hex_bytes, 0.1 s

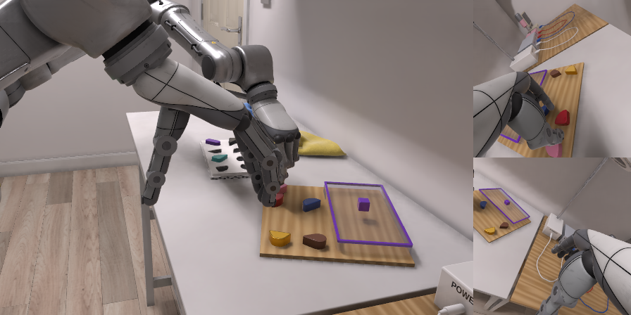R -27 213 445, 0 100 0, 99 0 14, 104, tips 9 -10 133, 25 112 135, 7 113 135, -11 113 131. L 81 367 843, 2 100 -2, -54 3 84, 23, tips 14 -23 134, 16 -78 135, 7 -47 80, -11 -43 71. Base. Camera 1235, 1 37 93, 100 -2 0

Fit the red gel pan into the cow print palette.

80080080080080080000080080080080080080080080080080080080080A7DE828800800800C56800800800800800800800800800800800800800800800
